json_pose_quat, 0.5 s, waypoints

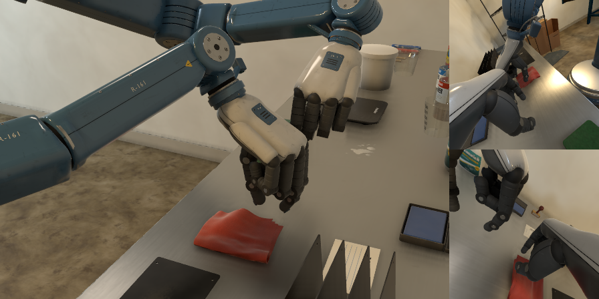R 758 229 53, 0 -1 -100, 100 -5 0, 14, tips 21 42 177, 22 91 178, 9 62 105, -14 57 94, -30 55 84. L 756 389 102, -15 -2 -99, -3 100 -2, 34, tips 21 -28 177, 21 -105 179, 9 -62 106, -14 -57 94, -30 -55 85. Camera 1021 -496 530, -40 80 -44, 90 44 -1
{"right": {"position": [0.758, 0.229, 0.053], "rotation": [0.003, 0.726, 0.688, -0.004], "gripper": 0.014, "thumb": [0.021, 0.042, 0.177], "index": [0.022, 0.091, 0.178], "middle": [0.009, 0.062, 0.105], "ring": [-0.014, 0.057, 0.094], "little": [-0.030, 0.055, 0.084]}, "left": {"position": [0.756, 0.389, 0.102], "rotation": [0.077, 0.017, -0.997, 0.010], "gripper": 0.034, "thumb": [0.021, -0.028, 0.177], "index": [0.021, -0.105, 0.179], "middle": [0.009, -0.062, 0.106], "ring": [-0.014, -0.057, 0.094], "little": [-0.030, -0.055, 0.085]}}

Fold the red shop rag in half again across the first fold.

{"right": {"position": [0.756, 0.228, 0.022], "rotation": [-0.009, 0.747, 0.665, -0.013], "thumb": [0.022, 0.042, 0.176], "index": [0.021, 0.091, 0.178]}, "left": {"position": [0.755, 0.389, 0.102], "middle": [0.009, -0.062, 0.105], "little": [-0.030, -0.056, 0.085]}}
